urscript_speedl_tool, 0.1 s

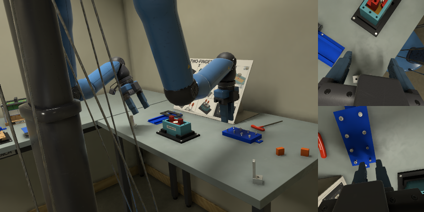R 236 364 1024, 0 100 0, -80 0 -60, 22. L -117 330 1170, 39 90 -21, -49 0 -87, 80. Base. Camera 1238, -3 27 96, 99 10 0

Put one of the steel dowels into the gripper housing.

speedl(in_tool([0.010, -0.010, 0.010, 0.00, 0.00, 0.00]), a=5) # right
rq_move(194) # right
speedl(in_tool([0.000, 0.000, 0.000, 0.00, 0.00, 0.00]), a=5) # left
rq_move(37) # left
set_base([0.000, 0.000, 0.00])
